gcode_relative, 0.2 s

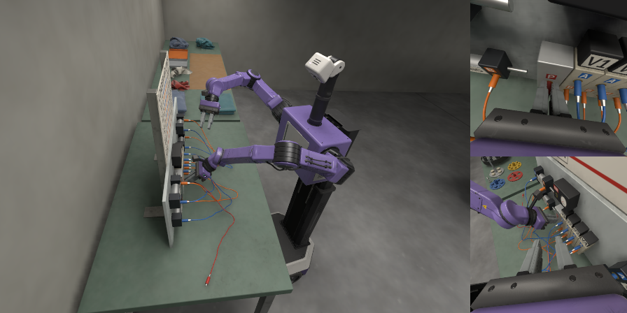R 522 -198 306, 39 64 -66, 85 -52 0, 28. L 647 -42 112, 72 -15 -68, -20 -98 0, 10. Base. Camera 771 780 954, -31 -71 -64, -94 33 8

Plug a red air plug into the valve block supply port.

T2 G91 G1 X-7.1 Y1.1 Z-1.0 A0.0 B0.0 C0.0 S0.0
M100 (base) -0.3 0.0 0.0
